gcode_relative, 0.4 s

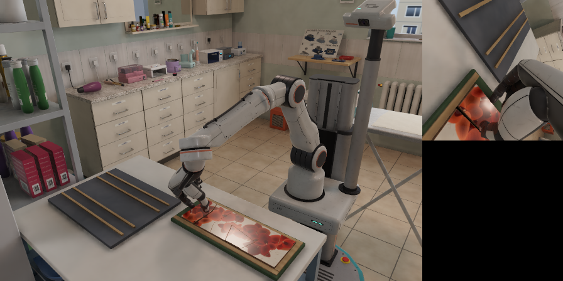R 553 -191 42, -38 22 -90, -7 -98 -21, 25, tips 21 34 176, 21 100 178, 9 61 105, -14 57 94, -30 56 85. Base. Camera 1244 387 686, -73 -55 -41, -59 81 -2

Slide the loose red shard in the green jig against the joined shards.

G91 G1 X0.0 Y6.0 Z-1.0
